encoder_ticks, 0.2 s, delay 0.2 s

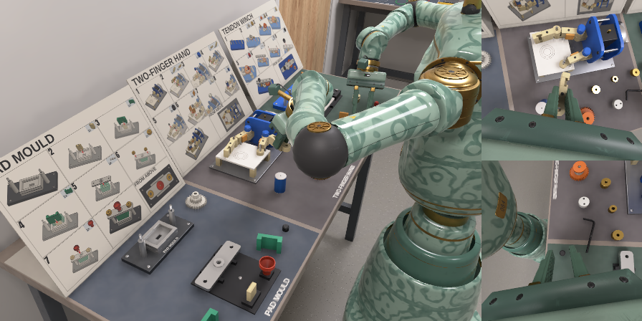R joints 84 57 -92 138 -114 70 -46, 312 -109 887, -13 48 -87, 97 25 0, 30. L joints 96 66 -97 137 -143 80 31, 438 214 915, 41 -17 -90, -41 -91 -1, 13. Torso joints 271. Base. Camera 67 1092 1539, 40 -71 -58, -87 -49 0
3004,2701,1005,3622,756,2842,1523,30,3145,2795,946,3611,424,2959,2397,13,271,0,0,2048

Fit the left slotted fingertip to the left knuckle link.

2969,2682,955,3602,707,2790,1539,30,3166,2727,927,3592,341,3072,2594,0,273,0,0,2048
